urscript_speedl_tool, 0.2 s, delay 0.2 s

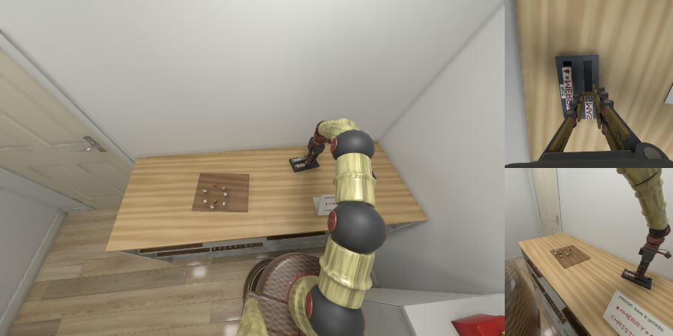R 368 910 652, -1 100 -1, 27 0 -96, 19. Base. Camera 1834, 0 84 55, 100 0 0

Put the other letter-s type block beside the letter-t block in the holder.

speedl(in_tool([0.000, -0.001, 0.014, 0.00, 0.00, 0.00]), a=5)
rq_move(229)
set_base([0.000, 0.000, 0.00])
